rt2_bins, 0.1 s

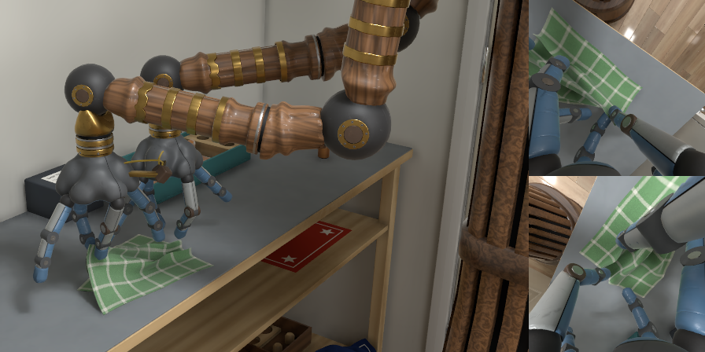R 491 310 59, -4 0 -100, 100 -5 -4, 38, tips 0 -29 179, 145 0 159, 0 28 179, -146 0 157. L 455 494 80, -4 1 -100, -99 9 4, 0, tips 0 -8 175, 115 0 177, 0 -26 175, -115 0 177. Base. Camera -531 1216 700, 61 -70 -37, -75 -67 3

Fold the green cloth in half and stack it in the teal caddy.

0 128 128 126 128 128 128 208 128 127 129 129 128 127 128 130 129 128 128 128 128 128 128 128 128 128 255 128 128 128 128 128 128 128 129 127 128 128 128 128 128 128
